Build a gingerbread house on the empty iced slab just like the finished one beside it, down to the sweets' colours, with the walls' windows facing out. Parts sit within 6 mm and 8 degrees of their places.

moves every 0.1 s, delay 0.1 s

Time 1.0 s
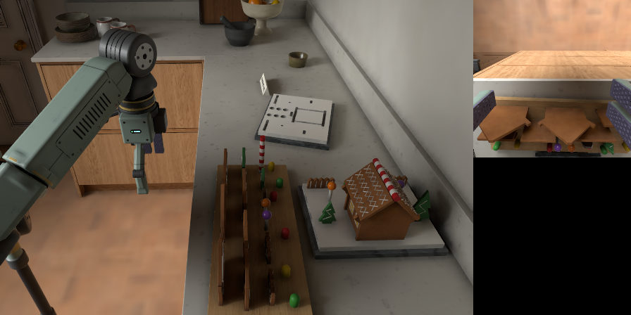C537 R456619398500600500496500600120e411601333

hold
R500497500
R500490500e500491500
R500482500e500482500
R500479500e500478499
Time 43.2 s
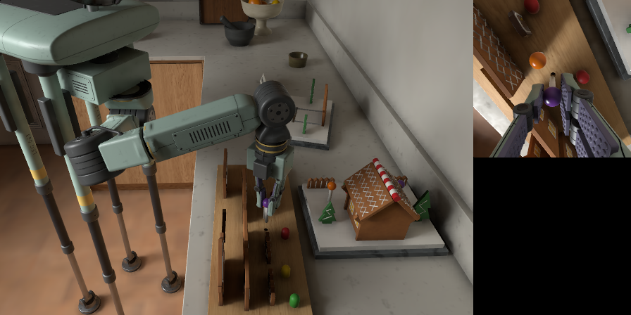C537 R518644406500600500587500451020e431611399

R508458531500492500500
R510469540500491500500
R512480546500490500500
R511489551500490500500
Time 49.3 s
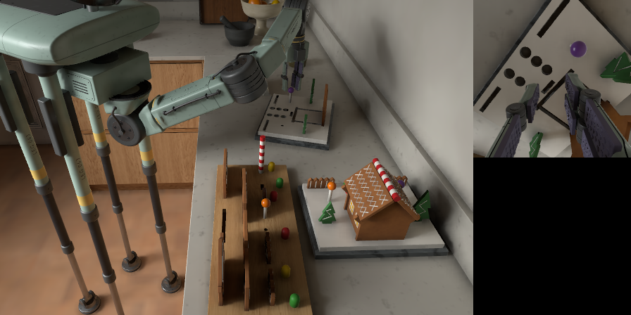C537 R545640543501600500591499542031e504600465

R487492446500509501500
R487492445499509500500
R487493445499509501500
R488494446500509501500
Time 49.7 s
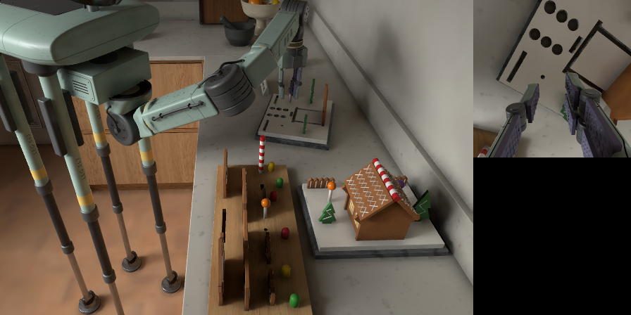C537 R540636521501600500595499530031e495598445

R488495447500509501500
R487495447500509501500
R487495446499509501500
R489494448499509501500
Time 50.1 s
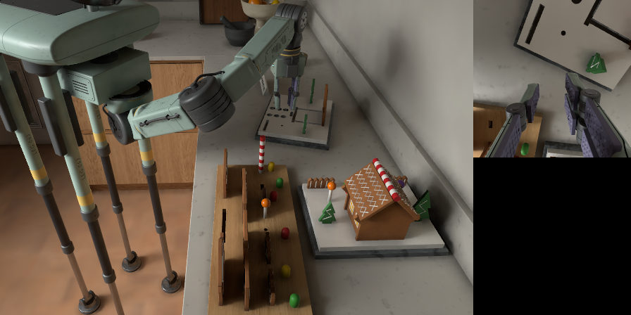C537 R535634498501600501598499517031e483599428

R489494447500509501500
R488494447500509500500
R489494447499509500500
R490494447499509501500
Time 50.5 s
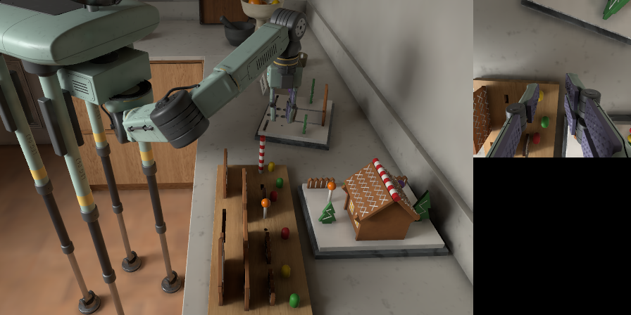C537 R530631476501600501600499504031e469600416

R490495448500509501500
R489496446500509500500e467503484
R488496447499508500500
R487495446499509500500
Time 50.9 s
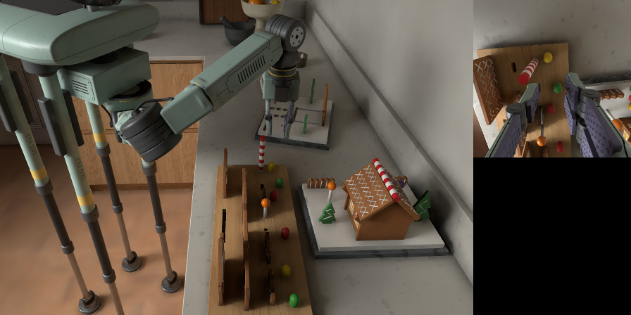C537 R526629454500600501600500491031e456603408

R489498449500509500500
R490503449500509500500e472500493
R491512450499509501500e470495496
R492519455499508501500
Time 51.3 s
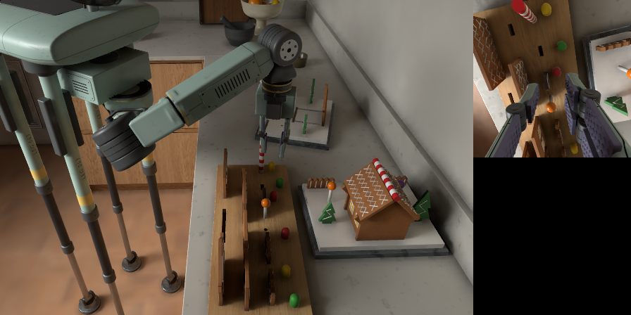C537 R521629432501600501598500478031e443604403

R493529462499507500500
R494535473500506499500
R496533486500504500500
R498524495499502500500
